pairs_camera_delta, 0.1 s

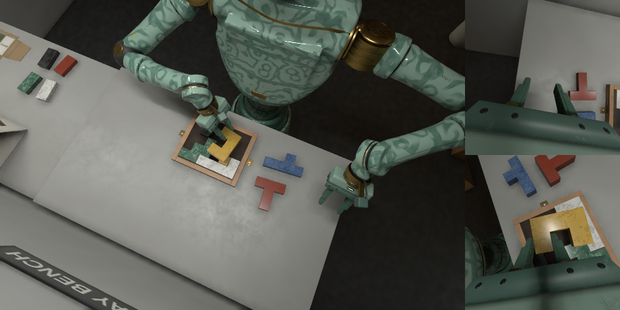R -21 -79 936, 41 53 74, -57 78 -25, 34. L 290 146 799, -25 67 70, -88 -46 14, 47. Base. Camera 1823, 1 -30 -96

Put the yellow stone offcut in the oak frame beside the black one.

R: position x=+27 y=-11 z=+12 rotation rx=+0.1 ry=-2.0 rz=-8.3 grip=-10 | L: position x=+0 y=+0 z=+0 | base forward=+0 left=+0 turn_left=+0.0
